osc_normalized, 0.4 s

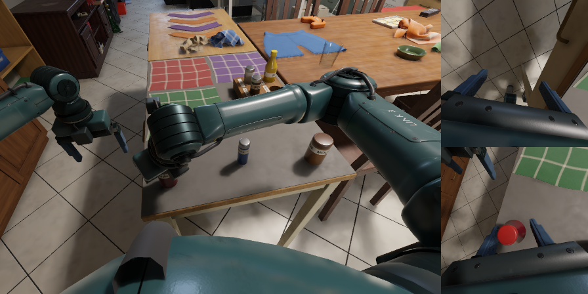R 402 27 811, 45 21 -87, 42 -91 0, 63. L 543 195 755, 0 0 -100, 0 -100 0, 110. Base. Head -16 48. Camera 105 -21 1178, 64 -18 -74, -27 -96 0

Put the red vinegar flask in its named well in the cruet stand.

[0.000, 0.000, 0.000, 0.000, 0.000, 0.000, 0.08, 0.000, 0.000, 0.000, 0.000, 0.000, 0.000, -1.00, 0.000, 0.000, 0.000, 0.000, 0.000]
